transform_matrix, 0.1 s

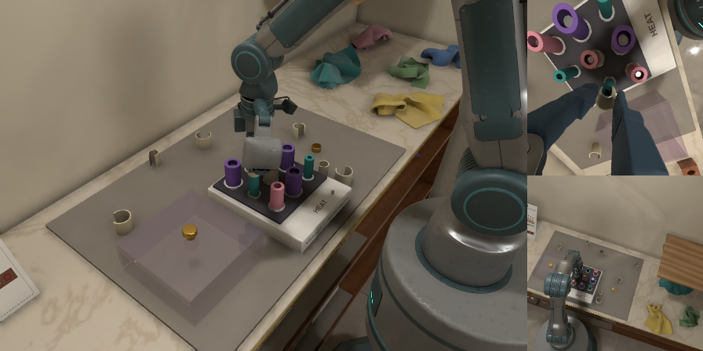R 467 -63 158, 2 0 -100, -44 90 -1, 28. Camera 239 601 727, 23 -73 -65, -95 -31 1
matrix: -0.899 -0.437 0.019 0.467 -0.437 0.900 0.000 -0.063 -0.017 -0.008 -1.000 0.158; gripper: 0.028

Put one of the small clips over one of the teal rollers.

matrix: -0.899 -0.437 0.020 0.466 -0.437 0.900 0.001 -0.063 -0.018 -0.008 -1.000 0.151; gripper: 0.000
